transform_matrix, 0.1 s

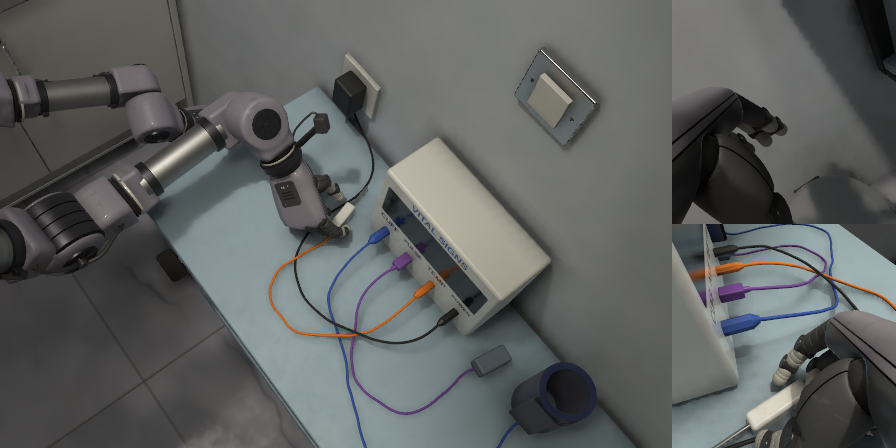R 638 -333 841, 58 -20 -79, -53 -83 -18, 25, tips 15 19 125, 23 74 125, 5 43 74, -11 40 66, -27 38 60. L 595 -12 624, 0 0 -100, -100 0 0, 96, tips 15 12 123, 26 -105 124, 5 -106 125, -16 -106 122, -40 -102 103. Camera 270 -651 1855, 31 27 -91, 79 -61 9
right matrix: 0.618 -0.533 0.578 0.638 -0.528 -0.826 -0.197 -0.333 0.582 -0.183 -0.792 0.841; gripper: 0.025; thumb: 0.015 0.019 0.125; index: 0.023 0.074 0.125; middle: 0.005 0.043 0.074; ring: -0.011 0.040 0.066; little: -0.027 0.038 0.060
left matrix: 0.000 -1.000 0.000 0.595 -1.000 0.000 0.000 -0.012 0.000 0.000 -1.000 0.624; gripper: 0.096; thumb: 0.015 0.012 0.123; index: 0.026 -0.105 0.124; middle: 0.005 -0.106 0.125; ring: -0.016 -0.106 0.122; little: -0.040 -0.102 0.103

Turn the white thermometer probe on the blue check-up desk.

right matrix: 0.618 -0.533 0.578 0.637 -0.528 -0.826 -0.197 -0.333 0.582 -0.183 -0.792 0.852; gripper: 0.039; thumb: 0.015 0.008 0.125; index: 0.024 0.085 0.125; middle: 0.005 0.044 0.075; ring: -0.012 0.039 0.065; little: -0.027 0.038 0.059
left matrix: -0.001 -1.000 -0.003 0.595 -1.000 0.001 0.000 -0.012 0.000 0.003 -1.000 0.624
